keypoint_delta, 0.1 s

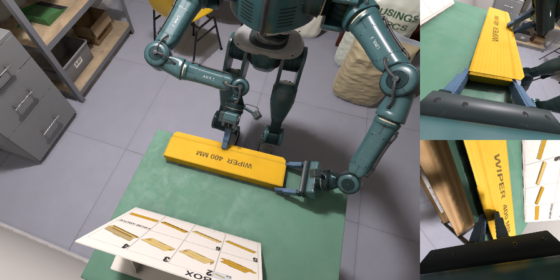R 23 835 452, -25 66 -71, -20 -75 -63, 19. L 211 855 330, -82 50 28, 32 1 95, 84. Base. Camera 871, -3 87 49, 100 4 0

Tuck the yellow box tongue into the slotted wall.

R500503501498495495500501501 L500500500499500497500500506 B500500500
